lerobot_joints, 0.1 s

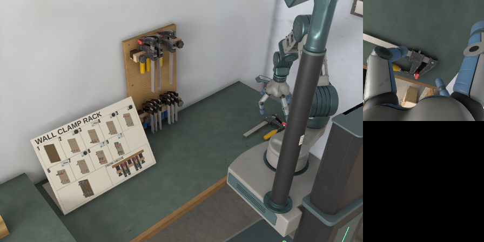R joints 75 -47 36 112 0 33 77, 418 -334 68, -2 1 -100, -28 -96 0, 104, tips 0 -62 158, 124 0 138, 0 62 157, -124 0 138. Torso joints 549. Base. Camera -533 855 1119, 65 -45 -61, -57 -82 0
{"j1.pos": 75.2, "j2.pos": -46.6, "j3.pos": 35.7, "j4.pos": 112.1, "j5.pos": 0.3, "j6.pos": 33.3, "j7.pos": 77.5, "grip.pos": 65, "thumb_x.pos": 0.0, "thumb_y.pos": -61.7, "thumb_z.pos": 157.6, "index_x.pos": 124.0, "index_y.pos": 0.0, "index_z.pos": 137.7, "middle_x.pos": 0.0, "middle_y.pos": 61.6, "middle_z.pos": 157.3, "ring_x.pos": -124.1, "ring_y.pos": 0.0, "ring_z.pos": 138.1, "t1.pos": 549.4, "forward.pos": 0.0, "left.pos": 0.0, "turn_left.pos": 0.0}

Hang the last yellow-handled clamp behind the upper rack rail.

{"j1.pos": 75.1, "j2.pos": -46.6, "j3.pos": 36.1, "j4.pos": 112.1, "j5.pos": 0.3, "j6.pos": 32.9, "j7.pos": 77.5, "grip.pos": 64, "thumb_x.pos": 0.0, "thumb_y.pos": -61.8, "thumb_z.pos": 157.6, "index_x.pos": 124.1, "index_y.pos": 0.0, "index_z.pos": 137.6, "middle_x.pos": 0.0, "middle_y.pos": 61.3, "middle_z.pos": 157.3, "ring_x.pos": -123.3, "ring_y.pos": 0.0, "ring_z.pos": 138.6, "t1.pos": 549.4, "forward.pos": -0.1, "left.pos": 0.0, "turn_left.pos": 0.0}
